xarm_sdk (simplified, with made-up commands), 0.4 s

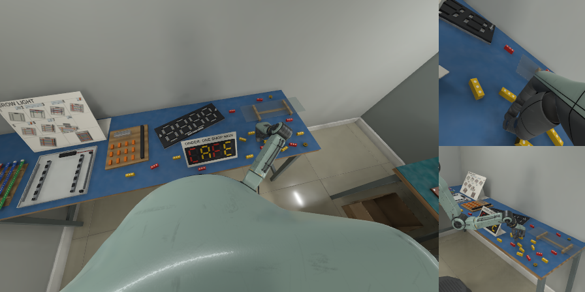R 530 -390 28, 0 0 -100, 100 -8 0, 0, tips 19 46 149, 23 60 149, 8 53 86, -13 49 77. Base. Camera 95 -18 799, 50 -14 -86, -26 -96 0
arm.set_servo_cartesian([530.3, -390.2, 28.4, -180.0, 0.1, 85.4])
arm.set_gripper_position(0)
arm.move_thumb(19.2, 45.8, 148.6)
arm.move_index(22.8, 59.6, 149.5)
arm.move_middle(7.9, 52.8, 85.9)
arm.move_ring(-13.4, 48.7, 76.7)
base.move(0.0, 0.0, 0.0)

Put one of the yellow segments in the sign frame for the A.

arm.set_servo_cartesian([546.8, -385.8, 56.0, -181.4, -0.1, 86.3])
arm.set_gripper_position(112)
arm.move_thumb(19.2, 32.2, 148.6)
arm.move_index(20.0, 80.0, 150.6)
arm.move_middle(7.9, 52.6, 89.5)
arm.move_ring(-13.4, 48.7, 78.9)
